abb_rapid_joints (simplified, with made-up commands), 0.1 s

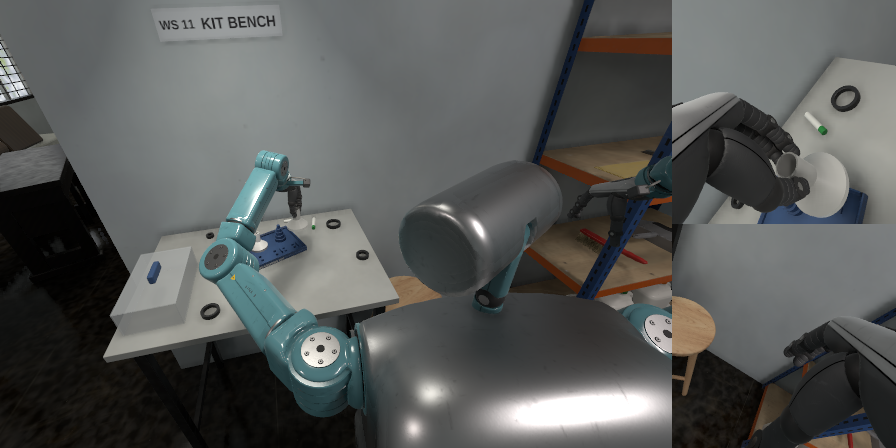R joints 134 89 -62 125 -81 103 -143, 414 -386 223, 0 0 -100, 100 0 0, 96, tips 15 -12 123, 21 106 124, 4 106 125. L joints 110 43 -61 70 69 -82 16, 719 315 147, 1 -1 -100, -99 13 -1, 19, tips 16 -29 124, 24 -64 126, 7 -62 125. Torso joints 106. Base. Camera -119 222 616, 84 -3 -53, -7 -100 -4
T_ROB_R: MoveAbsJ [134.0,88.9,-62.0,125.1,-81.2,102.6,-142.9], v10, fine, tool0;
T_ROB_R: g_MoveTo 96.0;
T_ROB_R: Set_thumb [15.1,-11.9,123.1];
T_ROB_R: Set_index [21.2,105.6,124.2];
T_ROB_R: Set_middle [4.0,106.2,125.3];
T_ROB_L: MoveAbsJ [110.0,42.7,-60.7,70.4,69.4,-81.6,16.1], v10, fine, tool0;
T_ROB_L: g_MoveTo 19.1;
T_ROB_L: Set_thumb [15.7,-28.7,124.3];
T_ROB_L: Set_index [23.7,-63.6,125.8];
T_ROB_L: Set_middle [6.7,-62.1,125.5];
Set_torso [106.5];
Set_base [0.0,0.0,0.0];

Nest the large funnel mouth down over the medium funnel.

T_ROB_L: MoveAbsJ [110.2,45.3,-60.7,68.8,65.5,-81.8,20.1], v300, fine, tool0;
T_ROB_L: g_MoveTo 4.1;
T_ROB_L: Set_thumb [15.8,-35.4,122.6];
T_ROB_L: Set_index [23.2,-60.6,125.1];
T_ROB_L: Set_middle [6.3,-59.2,124.4];
Set_base [0.1,0.1,0.0];
